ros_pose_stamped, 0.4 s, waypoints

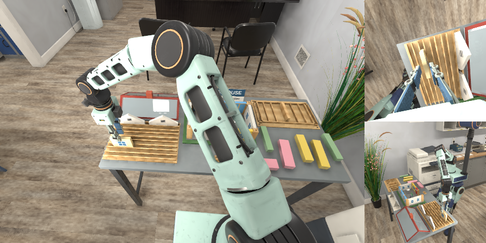R 404 447 107, 0 -1 -100, 100 2 0, 28. Base. Camera -4 141 729, 63 5 -78, 7 -100 0
pose: {position: {x: 0.4040, y: 0.4473, z: 0.1071}, orientation: {x: 0.702, y: 0.713, z: -0.004, w: 0.002}}
gripper: {position: 0.0280}
base: {forward: 0.0000, left: 0.0000, turn_left: 0.000}

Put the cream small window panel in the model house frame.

pose: {position: {x: 0.4055, y: 0.4474, z: 0.0805}, orientation: {x: 0.701, y: 0.713, z: 0.000, w: 0.000}}
base: {forward: -0.0001, left: 0.0001, turn_left: 0.000}
